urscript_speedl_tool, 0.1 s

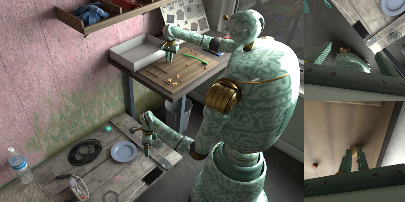R 110 898 1435, 0 100 0, -87 1 48, 15. L -23 1116 896, 0 100 0, 16 0 99, 110. Base. Camera 1746, 0 66 75, 100 0 0

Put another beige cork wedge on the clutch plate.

speedl(in_tool([-0.021, -0.016, -0.117, 0.00, 0.00, 0.00]), a=5) # right
rq_move(235) # right
speedl(in_tool([0.000, 0.000, 0.000, 0.00, 0.00, 0.00]), a=5) # left
rq_move(0) # left
set_base([0.000, 0.000, 0.00])
